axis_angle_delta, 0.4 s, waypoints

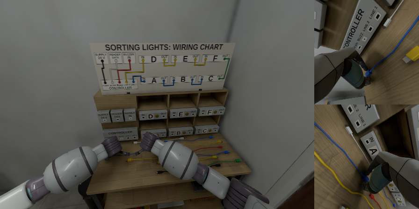R 732 -21 21, 9 -46 -88, 98 19 1, 16, tips 22 33 153, 23 83 155, 9 54 93. L 674 335 20, -7 47 -88, -99 -17 -1, 11, tips 21 -36 152, 23 -82 154, 9 -54 92. Base. Head 0 29. Camera 155 -1 695, 88 0 -48, 0 -100 0

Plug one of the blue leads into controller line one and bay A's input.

right position: 0.1 -0.1 -0.3; rotation: -0.06 0.65 -0.76 1.0; gripper: 1.7; thumb: 0.1 0.0 0.0; index: -0.1 0.2 0.1; middle: 0.0 0.0 0.0
left position: -0.1 0.2 -0.3; rotation: -0.41 0.66 -0.63 1.0; gripper: 1.8; thumb: 0.0 0.5 0.1; index: 0.0 -0.3 0.1; middle: 0.0 0.0 0.0
base: 0.0 0.0 0.0
